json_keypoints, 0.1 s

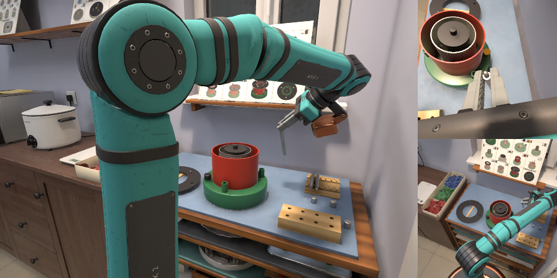R 622 13 254, -1 72 -69, 91 29 30, 11. Camera -87 -268 449, 73 61 -31, 63 -78 -3
{"arm": {"points": [623.1, -73.9, 336.4, 608.5, 8.4, 249.0, 636.4, 17.4, 258.2]}}

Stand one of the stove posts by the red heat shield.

{"arm": {"points": [617.5, -36.3, 314.9, 590.6, 53.4, 239.2, 610.3, 57.9, 240.3]}}
